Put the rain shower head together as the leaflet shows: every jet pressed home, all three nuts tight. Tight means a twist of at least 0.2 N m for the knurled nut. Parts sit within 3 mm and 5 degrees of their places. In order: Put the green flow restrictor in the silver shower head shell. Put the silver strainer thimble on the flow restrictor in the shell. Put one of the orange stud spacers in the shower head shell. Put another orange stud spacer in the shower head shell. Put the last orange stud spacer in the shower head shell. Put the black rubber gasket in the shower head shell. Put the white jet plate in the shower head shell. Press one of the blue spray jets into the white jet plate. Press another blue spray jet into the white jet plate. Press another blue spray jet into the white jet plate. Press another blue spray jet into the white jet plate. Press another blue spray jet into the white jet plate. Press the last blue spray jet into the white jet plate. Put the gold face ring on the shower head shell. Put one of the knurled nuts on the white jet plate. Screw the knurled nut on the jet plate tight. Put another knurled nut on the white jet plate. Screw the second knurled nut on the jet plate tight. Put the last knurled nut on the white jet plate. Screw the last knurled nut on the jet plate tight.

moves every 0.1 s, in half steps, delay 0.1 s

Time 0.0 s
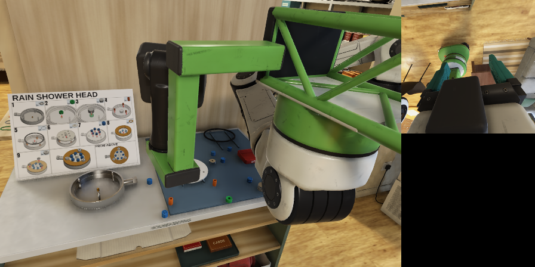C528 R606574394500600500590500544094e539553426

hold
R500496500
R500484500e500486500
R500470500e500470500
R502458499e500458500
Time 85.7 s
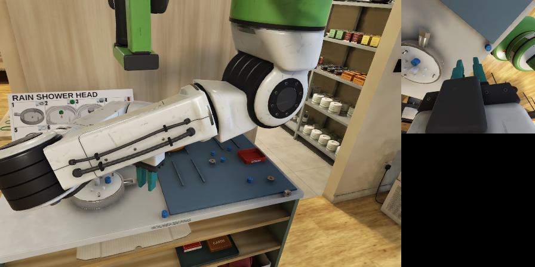C528 R473631405499600500585501448025e446558328

R565538468499550498500e501506502
R543546479499530498500
R522542489500512500500
R507526496
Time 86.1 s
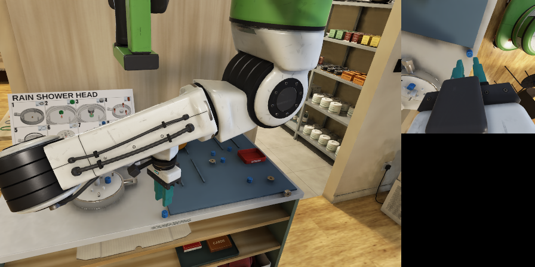C528 R483639400500600500570500429025e447561329

hold
hold
hold
R500522500499500498509
R500544500
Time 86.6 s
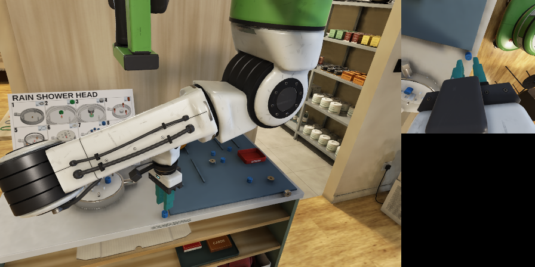C528 R483641400500600500570500429025e447563329

R502548499500500500500
R502536499
R500520500
hold
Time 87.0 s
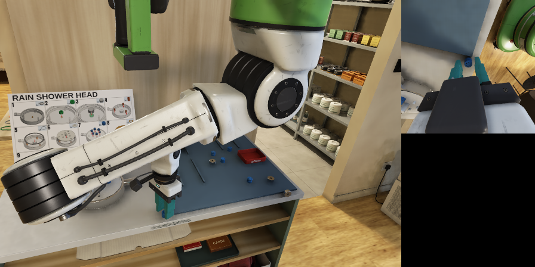C528 R483650400500600500570500429034e449567329

hold
hold
R500500500
hold
hold
hold
R500500500500500500475
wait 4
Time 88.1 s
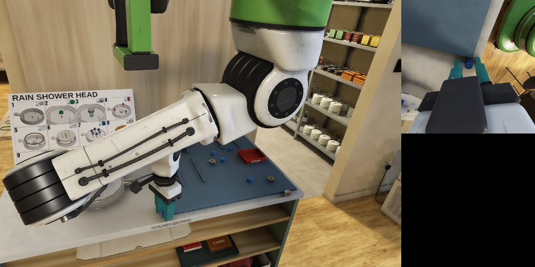C528 R483650400500600500570500429024e449567329

hold
hold
hold
R498484501
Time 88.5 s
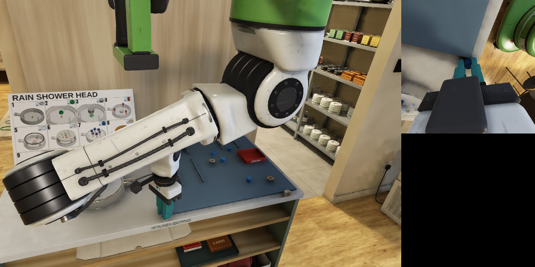C528 R484650400500600499570500429018e449567329

R498456501
R488432505500498500500
R468422512500496500500
R441432520500494500500
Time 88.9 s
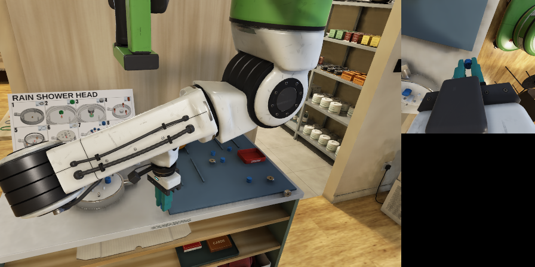C528 R480638401500600500571500430018e446559328

R419456528500492500500
R404480533500490500500
R400494534500488500500
R397498534500488500500
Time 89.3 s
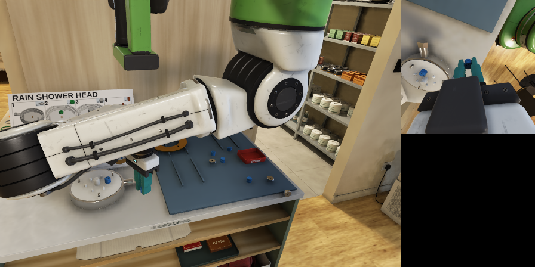C528 R464632407500600499575499434018e444554329

R397500534501490502500
R401502533501490502500
R406506532501490502500
R419512526
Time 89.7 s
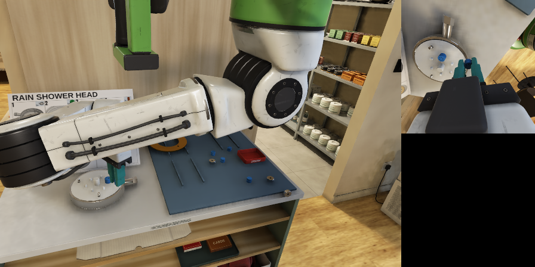C528 R442632414500600499580499441018e443553333

R442520519501498502500
R467522510
hold
hold
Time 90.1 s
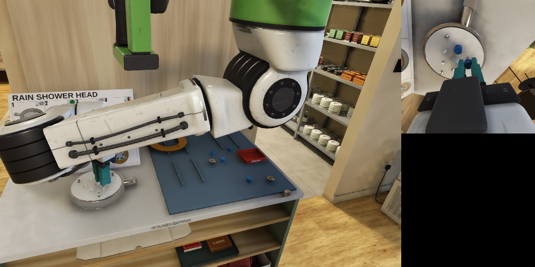C528 R431636417500600500581500442018e442555338

hold
hold
R500508500
R500516500499498498500
R500518500
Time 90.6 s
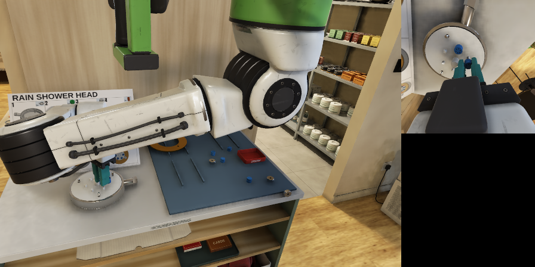C528 R431637417500600500582500442018e442556338

R502516499500500500500
R502514499
R500512500
R499512498
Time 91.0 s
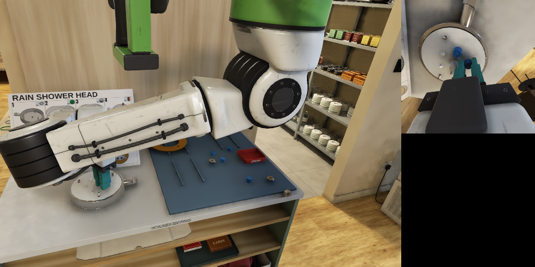C528 R432641417500600500582500442018e443558339

R500512500
hold
hold
R499500498
R499496498e497492500
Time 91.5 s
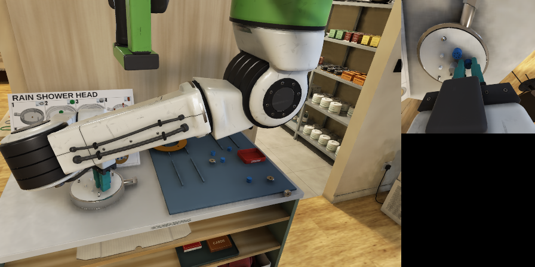C528 R432642417500600500582500442018e443559339

R499494498
hold
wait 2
R500500500501500502515
R500502500501500502507
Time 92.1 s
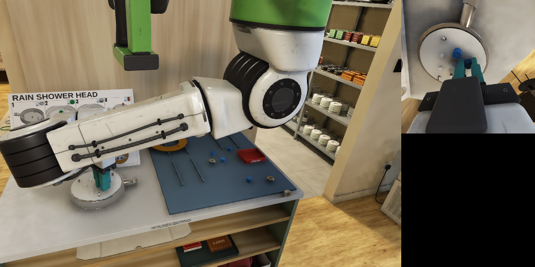C528 R432641417501600500582499442018e443558339

hold
hold
hold
hold
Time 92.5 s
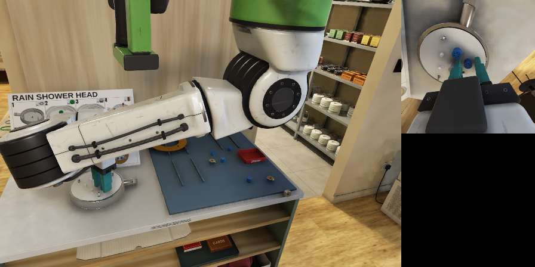C528 R432642417500600500582500442033e443558339

hold
hold
hold
hold
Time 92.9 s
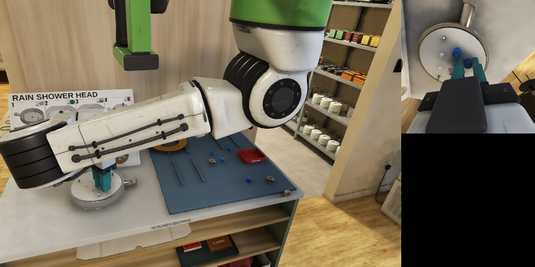C528 R432642417500600500582500442025e443558339

R500470500
R504442505
R530440522
R559458544499500498500e488480537
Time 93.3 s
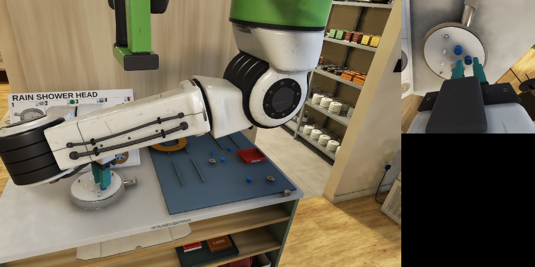C528 R432634418500600500582500442025e441554339

R578476559e487490559
R586490565
R589496568
R589498568
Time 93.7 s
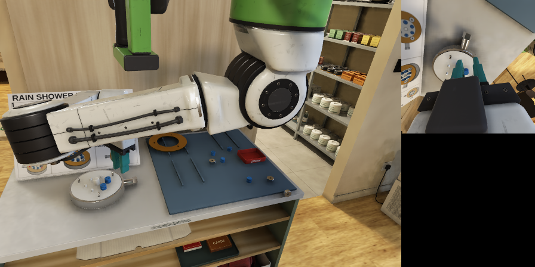C528 R449630431500600500582500442025e440554352

R588500567
R588500567e507510587
R588500567e512508590
R588500567e518510591
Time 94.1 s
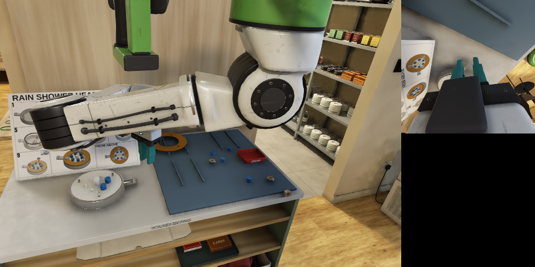C528 R465630443500600500582500442025e440556366

R588500567e525512592
R588498567e530514593
R589498568e536512593
R588500567e540508592
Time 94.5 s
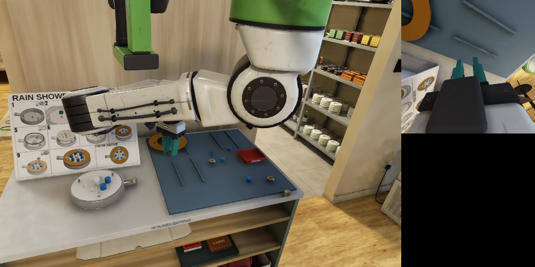C528 R486630460500600500582499442025e447559391

R588498567e546506590
R589500566e552506587
R588502567e559506586
R586506565e564504582
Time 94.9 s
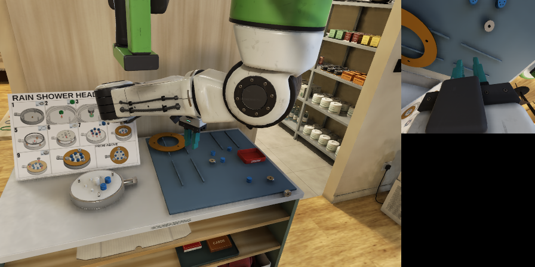C528 R505630474500600499582499442025e458561410

R582516561
R574526555
R551536540
R528538523
